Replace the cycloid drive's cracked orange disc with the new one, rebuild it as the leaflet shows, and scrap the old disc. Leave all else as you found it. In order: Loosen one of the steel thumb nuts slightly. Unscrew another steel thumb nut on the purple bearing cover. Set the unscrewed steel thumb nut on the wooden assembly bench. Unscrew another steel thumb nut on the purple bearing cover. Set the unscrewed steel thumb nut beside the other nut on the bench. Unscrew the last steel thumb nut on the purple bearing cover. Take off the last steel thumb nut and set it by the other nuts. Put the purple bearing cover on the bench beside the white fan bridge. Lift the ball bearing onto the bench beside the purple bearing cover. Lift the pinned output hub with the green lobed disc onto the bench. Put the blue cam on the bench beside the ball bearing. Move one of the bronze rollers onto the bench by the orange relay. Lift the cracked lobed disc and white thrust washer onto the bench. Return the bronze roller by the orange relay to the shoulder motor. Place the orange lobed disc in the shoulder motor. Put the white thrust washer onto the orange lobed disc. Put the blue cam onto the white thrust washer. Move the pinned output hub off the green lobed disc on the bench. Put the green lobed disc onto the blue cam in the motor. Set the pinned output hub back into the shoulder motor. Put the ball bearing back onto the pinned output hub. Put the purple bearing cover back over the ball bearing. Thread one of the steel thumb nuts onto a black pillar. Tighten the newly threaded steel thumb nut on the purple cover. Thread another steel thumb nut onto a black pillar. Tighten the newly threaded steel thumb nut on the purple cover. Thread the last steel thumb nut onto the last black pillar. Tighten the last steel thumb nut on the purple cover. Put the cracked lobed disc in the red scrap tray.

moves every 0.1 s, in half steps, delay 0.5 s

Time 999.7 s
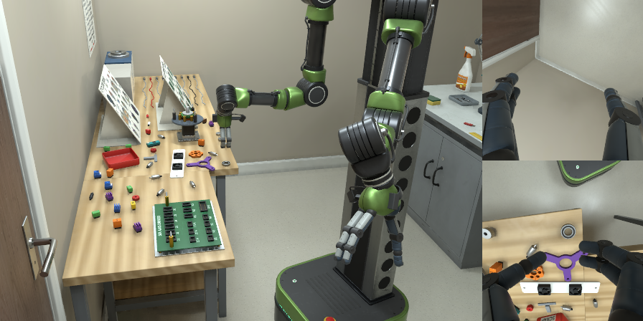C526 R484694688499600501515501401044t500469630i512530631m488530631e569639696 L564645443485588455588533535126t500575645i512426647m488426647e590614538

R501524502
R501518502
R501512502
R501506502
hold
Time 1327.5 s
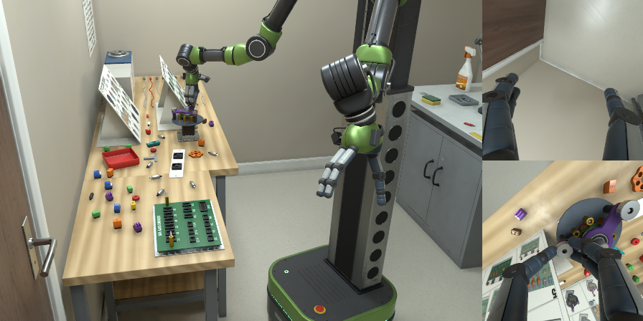C526 R445676772497600494466494406017t500483645i512516647m488518646e520602728 L556618459485588455588533535126t500575645i512426647m488426647e583588554

R501498502500556500500
R501498502498556501500
R501498502498556501500
R501498502498556501500
R501498502499554498500
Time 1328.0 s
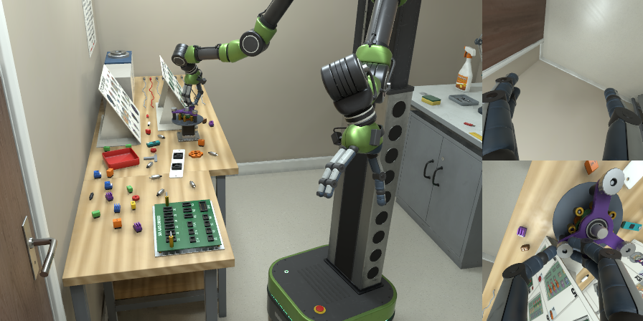C526 R445676772495600496430494429017t500483645i512516647m488518646e514598731 L556618459485588455588533535126t500575645i512426647m488426647e583588554

R501498502499554498500
R501498502500556500500
R501498502498556501500
R501498502498556501500
R501498502498556501500
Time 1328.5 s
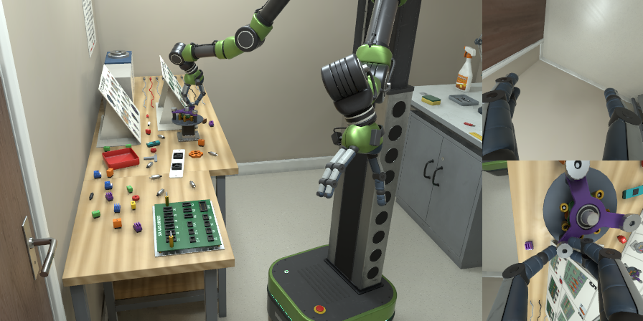C526 R446676771493600498407493464017t500483645i512516647m488518646e509594734 L556618459485588455588533535126t500575645i512426647m488426647e583588554

R501498502500556500500
R501498502500556500500
R501498502500556500500
R501498502498556501500
R501498502498556501500
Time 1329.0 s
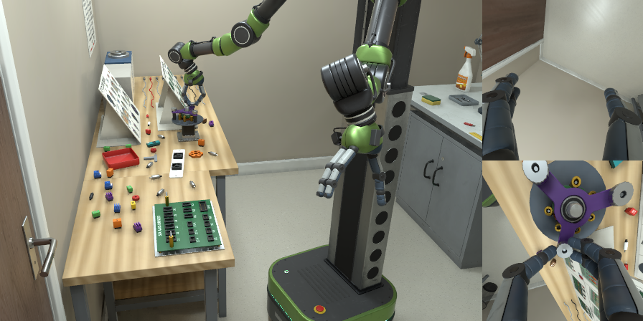C526 R446676771494600501400494506017t500483645i512516647m488518646e506590738 L556618459485588455588533535126t500575645i512426647m488426647e583588554

R501498502498556501500
R502498503498556501500
R502498503498556501500
R502498503500556500500
R501498502500556500500
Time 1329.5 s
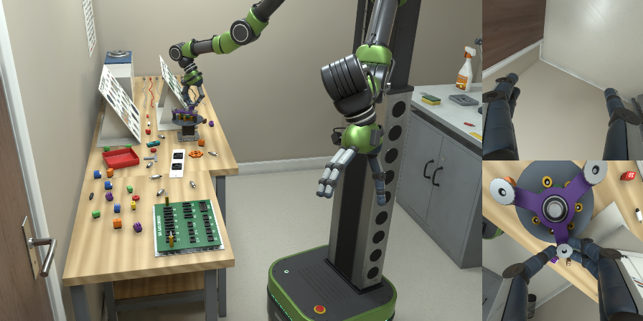C526 R445676771495600504412494547017t500483645i512516647m488518646e505589740 L556618459485588455588533535126t500575645i512426647m488426647e583588554

R501498502500556500500
R501498502499556503500
R503498501499556503500
R503498501499556503500
R503498501500556500500
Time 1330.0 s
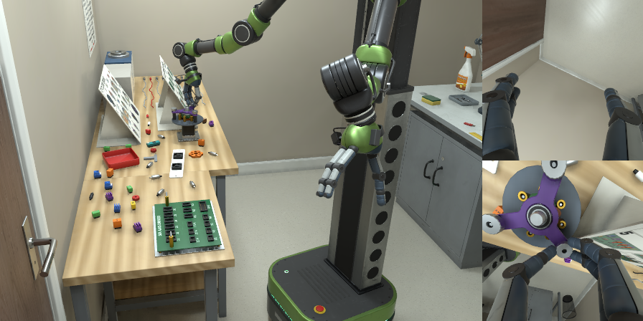C526 R445676770497600505439494579017t500483645i512516647m488518646e508590742 L556618459485588455588533535126t500575645i512426647m488426647e583588554

R503498501500556500500
R503498501500554500500
R503498501498554501500
R503498501499556503500
R504498502499556503500
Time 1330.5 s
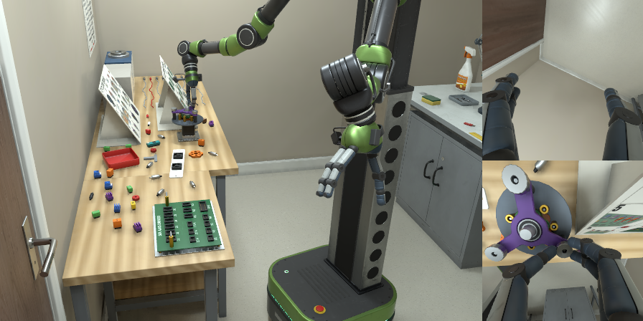C526 R445676770499600507478493597017t500483645i512516647m488518646e513594741 L556618459485588455588533535126t500575645i512426647m488426647e583588554

R504498502501556502500
R503500501500556500500
R503500501500556500500
R503498501500556500500
R503498501500556500500
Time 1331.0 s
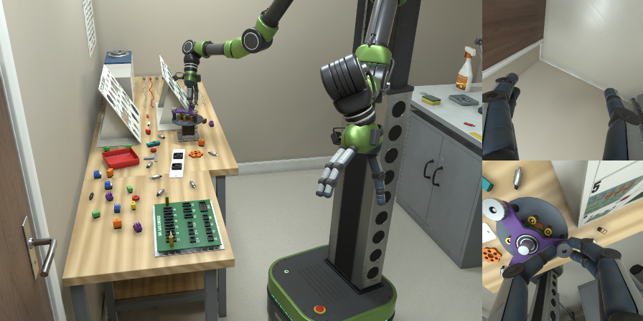C526 R444676770502600506520493598017t500483645i512516647m488518646e518598739 L556618459485588455588533535126t500575645i512426647m488426647e583588554

R503498501501556502500
R503498501499556503500
R503498501501556502500
R504498502500554500500
R503498501500554500500
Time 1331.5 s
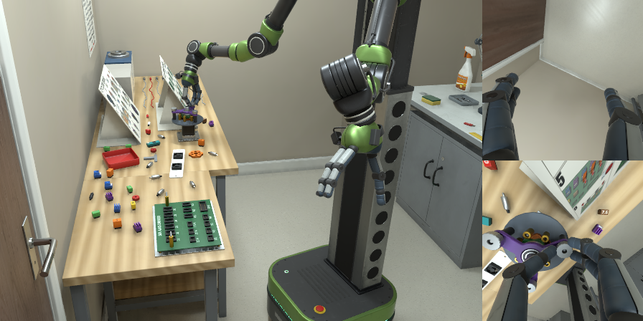C526 R444676771505600505559493580017t500483645i512516647m488518646e523601736 L556618459485588455588533535126t500575645i512426647m488426647e583588554

R503498501500556500500
R503498501501556502500
R503498501501556502500
R503500501501554502500
R503498501500552500500
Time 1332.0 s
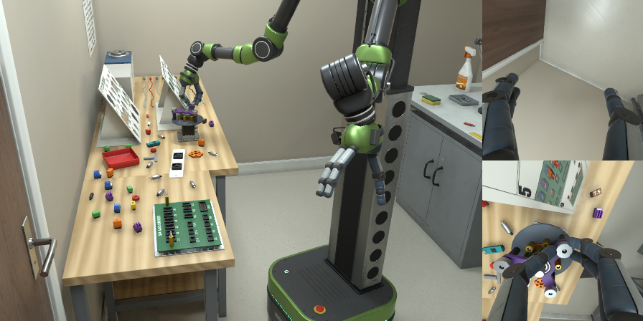C526 R444676771506600503587493548017t500483645i512516647m488518646e528604732 L556618459485588455588533535126t500575645i512426647m488426647e583588554

R503498501500548500500
R503498501500538500500
R503498501501528502500
R503498501501516502500
hold
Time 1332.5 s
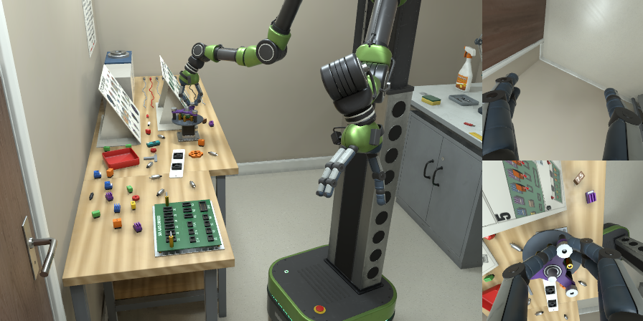C526 R444676771507600500599493508016t500483645i512516647m488518646e532606729 L556618459485588455588533535126t500575645i512426647m488426647e583588554

hold
R502498499
hold
Rt500507497i500494498m500495498
Rt500503499i500498499m500498499
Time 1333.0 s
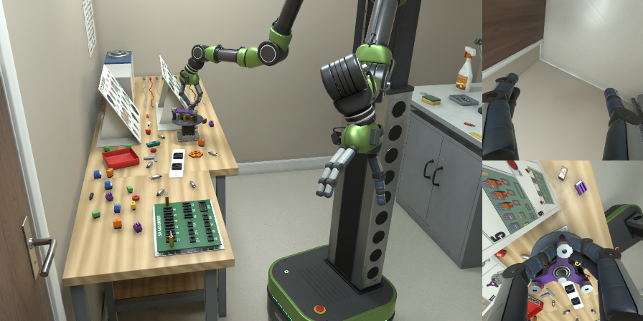C526 R444676771506600498598494481016t500483645i512516647m488518646e533607727 L556618459485588455588533535126t500575645i512426647m488426647e583588554

Rt500499500i500501500m500501500
Rt500498500i500502500m500502500
Rt500497500i500503500m500503500
Rt500496500i500504500m500504500
Rt500493500i500508499m500506500
Rm500504500
Ri500504500
Ri500501500
hold
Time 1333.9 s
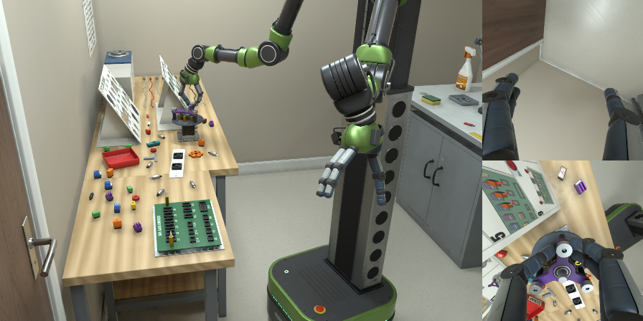C526 R444676771506600499598494480023t500480645i512519647m488520646e533607727 L556618459485588455588533535126t500575645i512426647m488426647e583588554

Ri500499500
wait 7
R503500501500492500500
R503500501500482500500
R503500501500468500500
R500500500500456500500
R502498499500440500500
R503498501500426500500
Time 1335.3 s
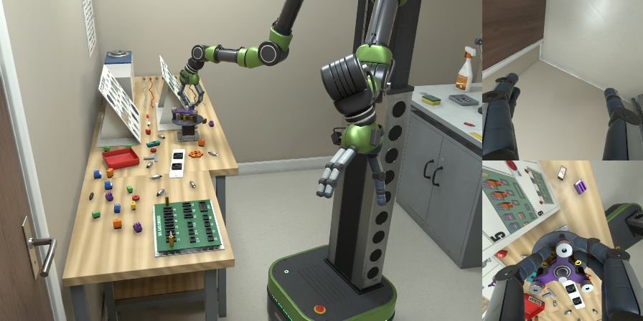C526 R444676771506600499598494480034t500474645i512525647m488525646e533607727 L556618459485588455588533535126t500575645i512426647m488426647e583588554

R503498501499414498500
R501498502497408499500
R502500499498406501500
R503500501498406501500
R504498499500406500500
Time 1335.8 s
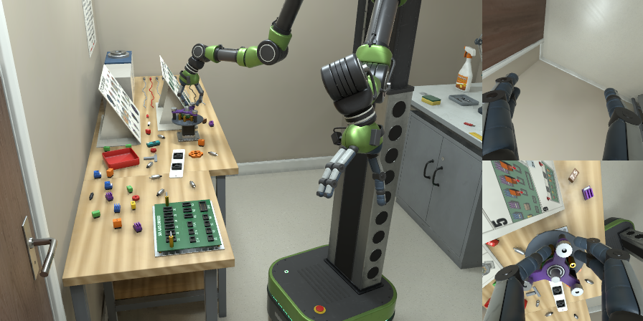C526 R444676771507600501600493506034t500474645i512525647m488525646e532606729 L556618459485588455588533535126t500575645i512426647m488426647e583588554

R504498499499406498500
R504498499499406498500
R503498501499406498500
R503498501500406500500
R503498501498404501500
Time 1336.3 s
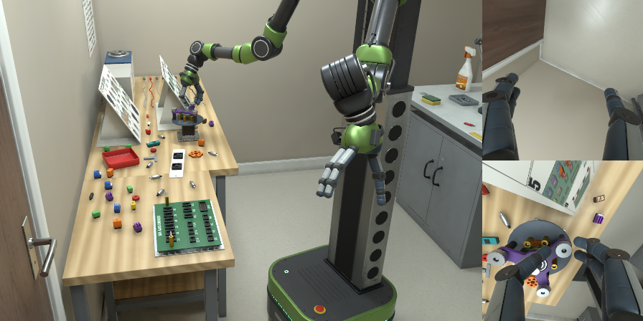C526 R444676771505600505572493569034t500474645i512525647m488525646e526603734 L556618459485588455588533535126t500575645i512426647m488426647e583588554

R504498499499404498500
R503498501499406498500
R503498501499406498500
R503498501500406500500
R504498502500406500500
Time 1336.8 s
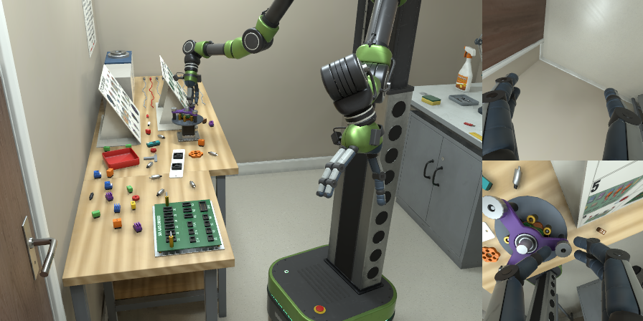C526 R445676771501600507507493599034t500474645i512525647m488525646e517597740 L556618459485588455588533535126t500575645i512426647m488426647e583588554

R504498502500406500500
R504498502500406500500
R502498503500406500500
R502498503502406499500
R502498503502406499500
